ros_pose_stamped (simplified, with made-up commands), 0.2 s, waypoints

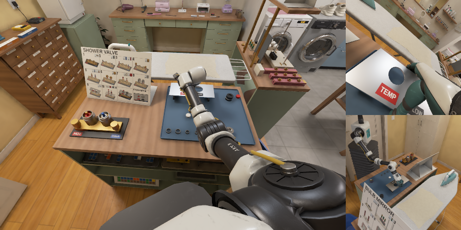R 632 -421 56, 1 0 -100, 87 -49 1, 96, tips 17 -19 119, 21 114 119, 4 110 123, -13 111 119, -29 104 102. Base. Head -25 50. Camera 68 -37 642, 57 -27 -77, -42 -91 0
pose: {position: {x: 0.6318, y: -0.4208, z: 0.0563}, orientation: {x: 0.863, y: 0.505, z: 0.005, w: 0.005}}
gripper: {position: 0.0960}
thumb: {thumb_x: 0.0168, thumb_y: -0.0186, thumb_z: 0.1190}
index: {index_x: 0.0210, index_y: 0.1140, index_z: 0.1195}
middle: {middle_x: 0.0039, middle_y: 0.1095, middle_z: 0.1228}
ring: {ring_x: -0.0125, ring_y: 0.1114, ring_z: 0.1187}
little: {little_x: -0.0286, little_y: 0.1044, little_z: 0.1019}
base: {forward: 0.0000, left: 0.0000, turn_left: 0.000}
head: {pan: -0.437, tilt: 0.873}

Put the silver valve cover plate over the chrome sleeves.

pose: {position: {x: 0.6076, y: -0.4080, z: 0.1406}, orientation: {x: 0.863, y: 0.505, z: 0.000, w: -0.002}}
thumb: {thumb_x: 0.0137, thumb_y: -0.0055, thumb_z: 0.1222}
index: {index_x: 0.0210, index_y: 0.0975, index_z: 0.1252}
middle: {middle_x: 0.0038, middle_y: 0.1044, middle_z: 0.1237}
ring: {ring_x: -0.0123, ring_y: 0.1083, ring_z: 0.1196}
little: {little_x: -0.0286, little_y: 0.1042, little_z: 0.1020}
head: {pan: -0.421, tilt: 0.870}
